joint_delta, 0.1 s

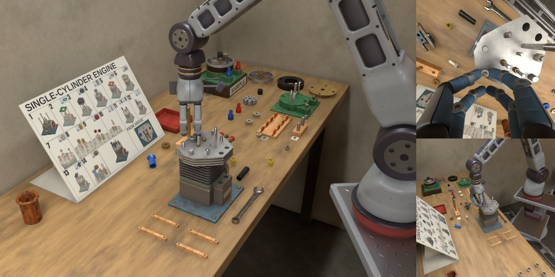R joints 30 25 105 6 53 -122, 746 -239 187, 0 9 -100, 2 100 9, 11, tips 17 -14 146, 18 13 146, -18 8 146, -18 -6 146. Torso joints 399. Base. Camera 752 756 761, -4 -85 -52, -100 5 0

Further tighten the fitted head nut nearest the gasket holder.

R504498504504492577508t500494500i500507500m500508500r500492500 B500500500
